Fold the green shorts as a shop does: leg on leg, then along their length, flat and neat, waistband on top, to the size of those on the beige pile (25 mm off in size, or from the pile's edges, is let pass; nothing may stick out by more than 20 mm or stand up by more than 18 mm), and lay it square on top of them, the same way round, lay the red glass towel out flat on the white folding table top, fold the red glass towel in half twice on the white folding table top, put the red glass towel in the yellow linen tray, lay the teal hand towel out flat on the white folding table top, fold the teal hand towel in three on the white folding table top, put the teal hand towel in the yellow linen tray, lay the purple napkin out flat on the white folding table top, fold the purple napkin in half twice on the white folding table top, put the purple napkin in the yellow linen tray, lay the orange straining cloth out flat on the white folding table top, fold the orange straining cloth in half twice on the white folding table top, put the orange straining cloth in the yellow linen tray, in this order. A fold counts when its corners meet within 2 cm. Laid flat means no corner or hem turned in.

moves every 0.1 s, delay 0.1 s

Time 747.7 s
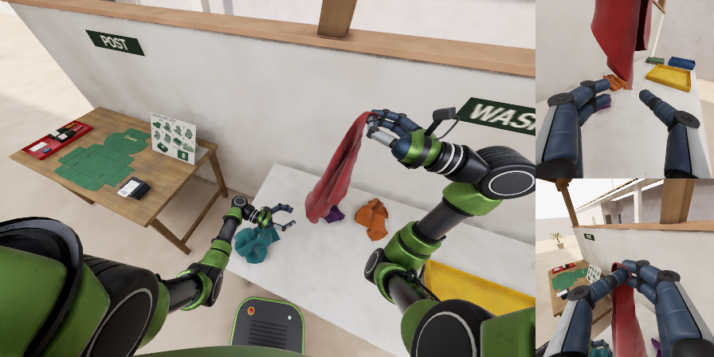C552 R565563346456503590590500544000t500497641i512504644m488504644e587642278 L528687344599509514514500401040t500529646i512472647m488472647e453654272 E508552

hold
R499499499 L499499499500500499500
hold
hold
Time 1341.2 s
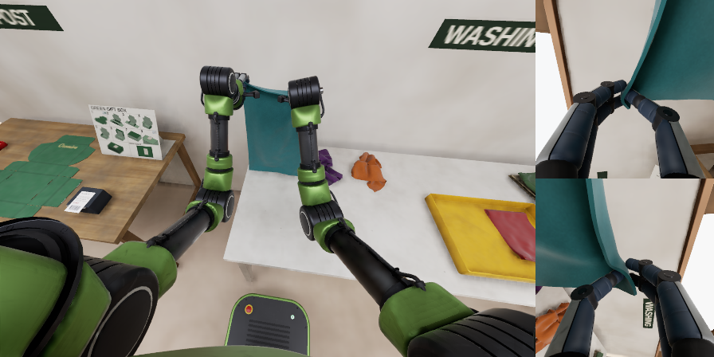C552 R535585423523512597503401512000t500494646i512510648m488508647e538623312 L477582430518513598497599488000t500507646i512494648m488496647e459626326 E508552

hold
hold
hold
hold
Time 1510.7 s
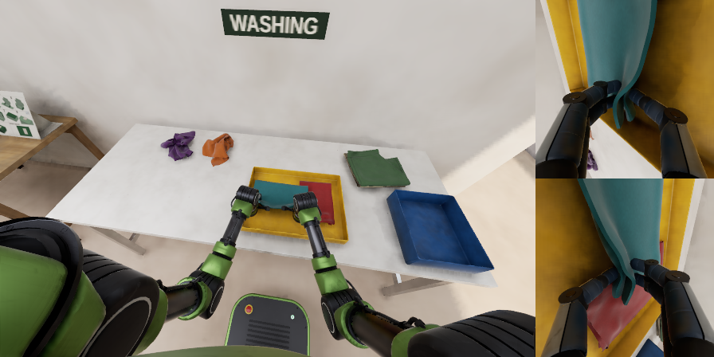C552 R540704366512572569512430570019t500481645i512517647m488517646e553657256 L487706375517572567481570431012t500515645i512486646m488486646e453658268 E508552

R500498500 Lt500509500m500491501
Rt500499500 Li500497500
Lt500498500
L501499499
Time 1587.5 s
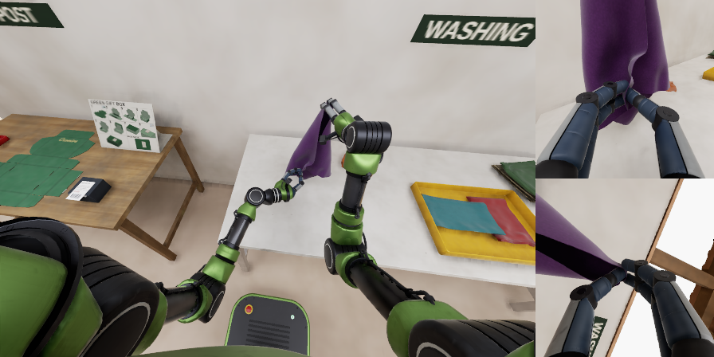C552 R549583391470499595452414484000t500494646i512504647m488503647e557642289 L533656381558501582579526444000t500507646i512498648m488496648e454657265 E508552

R503504502499503502500 L481493509505497507500
R503504502499503502500 L481492509505497507500
R503504502499503503500 L481491509505497508500
R504505502499503503500 L481491508505496509500
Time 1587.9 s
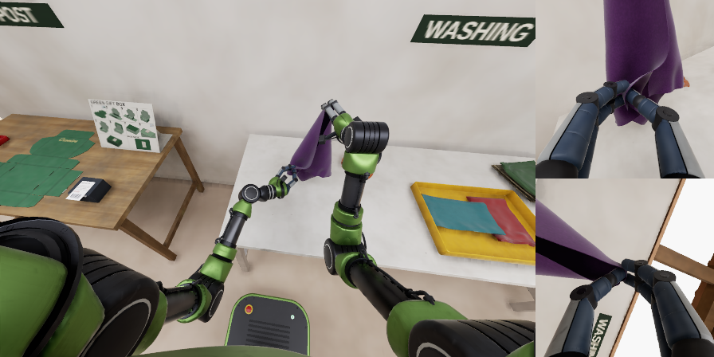C552 R551585392474499597454412487000t500494646i512504647m488503647e557642289 L526654384554501584578535449000t500507646i512498648m488496648e453657265 E508552

R504505502498503503500 L482491508504496509500
R504504502498504504500 L482491508504496509500
R503504502499504504500 L482491509504496509500
R503505502499504504500 L483490509504496509500
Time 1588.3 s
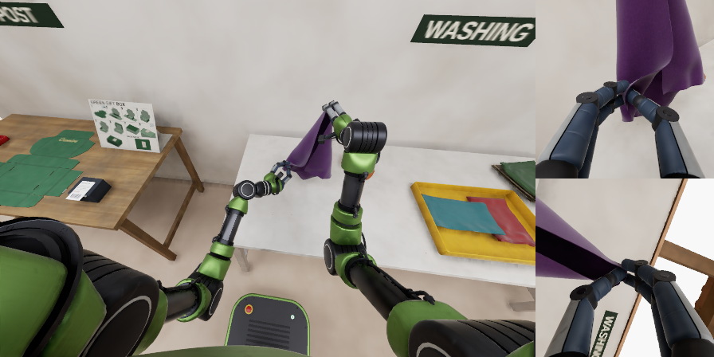C552 R552587393478500598458410491000t500494646i512504647m488503647e557642289 L520651387551502586576547454000t500507646i512498648m488496648e453657266 E508552

R503505502499503503500 L483489509504496509500
R504505502499503504500 L483489509504496510500
R504505503499503504500 L484488509504496510500
R504506503499504504500 L484488509504496509500
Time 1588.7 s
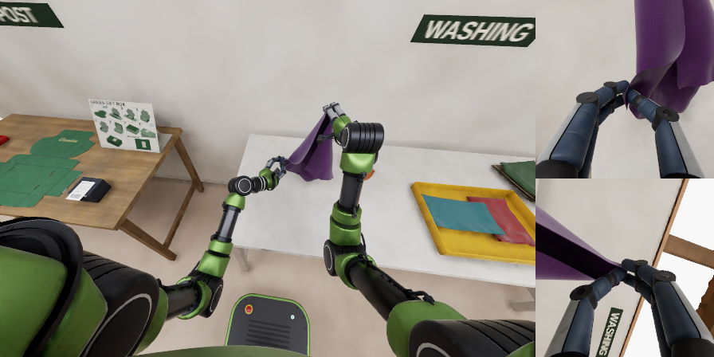C552 R553589394482500598461408493000t500494646i512504647m488503647e557643288 L514647391546503589572557460000t500507646i512498648m488496648e453657267 E508552

R503506503499504503500 L484487509504496509500
R503506502499504503500 L484487509504497509500
R503506502499503504500 L485487509504497509500
R503506502499504504500 L485487509504496509500
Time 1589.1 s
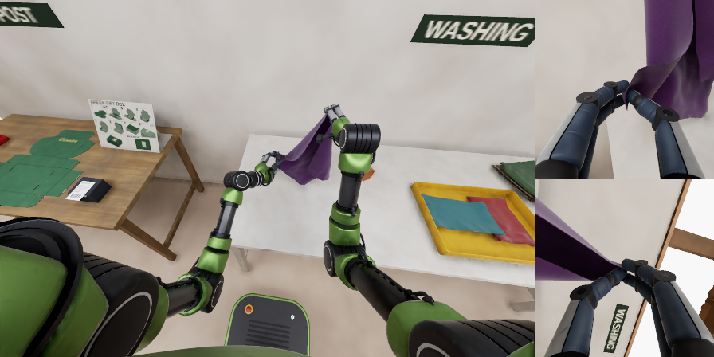C552 R555591396486501599465406496000t500494646i512504647m488503647e557643288 L508643394542504591566567466000t500507646i512498648m488496648e453656269 E508552

R503506503499504504500 L486487510504496510500
R503506503499504504500 L486487510504496510500
R503507503499503504500 L486486510504496510500
R503507503499503504500 L486486510504496510500
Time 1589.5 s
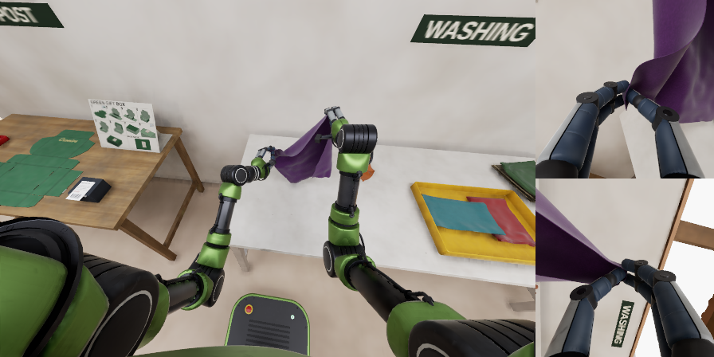C552 R556594397491502600470405499000t500494646i512504647m488503647e557643287 L503639398538504593559576472000t500507646i512498648m488496648e453656273 E508552

R503507503499504504500 L487485510504496510500
R503508504499504504500 L487485509503496510500
R503509504499505505500 L488485509503496511500
R502509504499505505500 L488485510503497512500
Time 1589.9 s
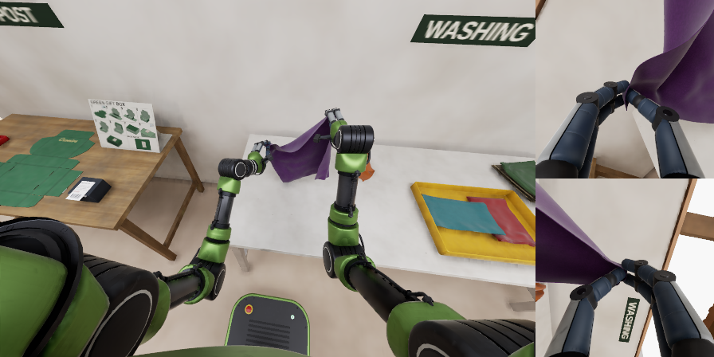C552 R557597399495503600474403502000t500494646i512504647m488503647e557643287 L498634402533505594551583478000t500507646i512498648m488496648e454655276 E508552

R502509504500505505500 L489485510503497512500
R502509504500504505500 L489485510502497512500
R503510504500504506500 L490484510502497512500
R502510504499504506500 L490484510503497512500
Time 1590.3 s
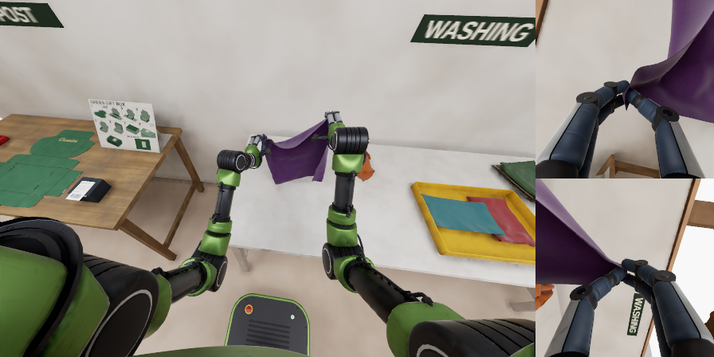C552 R558600401501503600481402503000t500494646i512504647m488503647e556644286 L494629406529506596539591482000t500507646i512498648m488496648e455653281 E508552

R502510505499505506500 L491484510503497512500
R502510505500505505500 L491484510502497512500
R502510505500505505500 L491484510502497512500
R503511505500504505500 L491484510502497512500
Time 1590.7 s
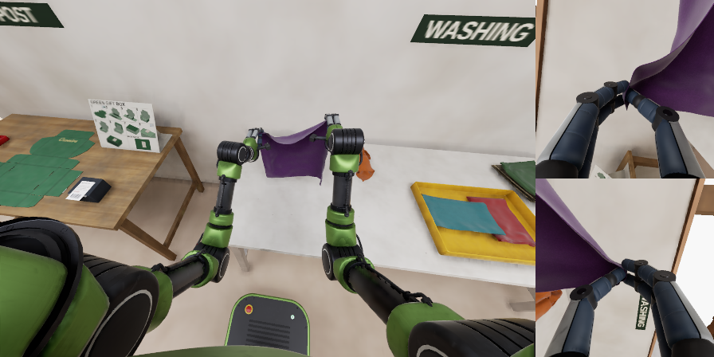C552 R559604403506504600488401505000t500494646i512504647m488503647e556644286 L491624410525507597526596486000t500507646i512498648m488496648e456651287 E508552

R502512505500504505500 L492484510503497512500
R502512505500504506500 L492482510503497512500
R502512505500505506500 L492483510503497512500
R502512505499505505500 L493483510502497512500
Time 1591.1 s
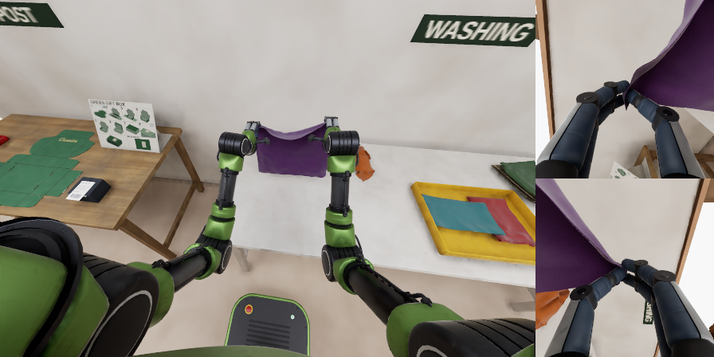C552 R560609405511505599495400506000t500494646i512504647m488503647e556644285 L488618414520508598512599490000t500507646i512498648m488496648e458648292 E508552

R501510504499504504500 L494486509502497510500
R501508503500503503500 L496488507502498508500
R500504501 L498493503501498505500
R500502500500500501500
